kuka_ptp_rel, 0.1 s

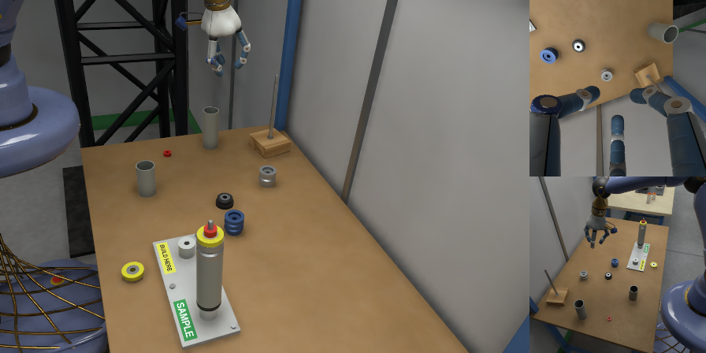R joints -125 -38 -119 87 -30 63 -31, 584 -106 365, 21 9 -97, 75 62 22, 41, tips 0 -34 146, 23 13 146, -23 13 146. Torso joints 587. Base. Camera 212 -1103 791, 37 73 -58, 91 -40 9

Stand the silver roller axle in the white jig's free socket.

PTP_REL {A1 -4.17, A2 -1.88, A3 -1.77, A4 -2.92, A5 -1.34, A6 -0.41, A7 4.86}
GRIP(30.9)
SET_thumb({thumb_x 0.0, thumb_y -1.4, thumb_z -0.2})
